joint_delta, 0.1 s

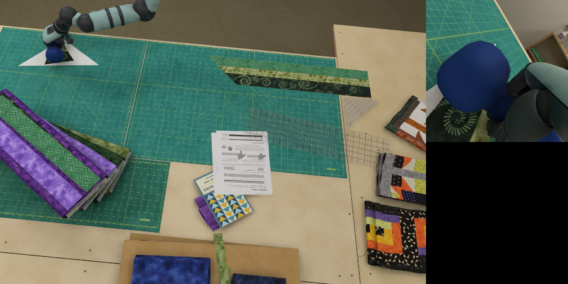R joints 59 22 80 43 -60 -36, 197 -560 30, -24 -7 -97, 29 -96 0, 0, tips 16 39 121, 21 54 124, 5 49 123, -12 58 122, -32 67 109. Torso joints 395. Base. Camera 1276 208 1296, -47 -1 -88, -9 99 4

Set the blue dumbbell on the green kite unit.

R498504499507500493500t504530485i498479490m500496498r501495498l500497499 B500500500
